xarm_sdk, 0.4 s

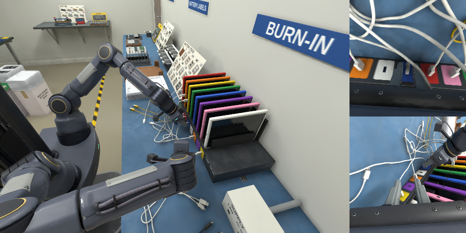R 554 -218 117, 22 75 -62, 17 60 78, 28. L 645 15 35, 58 0 -82, 0 100 0, 19. Base. Camera 432 -585 607, 20 74 -64, 97 -24 1
right.set_servo_cartesian([553.9, -217.7, 116.7, 128.6, 0.4, 163.8])
right.set_gripper_position(215)
left.set_servo_cartesian([644.8, 14.8, 35.4, -179.9, 35.2, 179.9])
left.set_gripper_position(146)
base.move(0.0, 0.0, 0.0)

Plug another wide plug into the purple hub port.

right.set_servo_cartesian([560.4, -249.9, 114.7, 136.3, 0.1, 160.3])
right.set_gripper_position(192)
left.set_servo_cartesian([636.6, 13.0, 74.4, -179.9, 35.2, 179.9])
base.move(0.1, 0.0, 0.0)
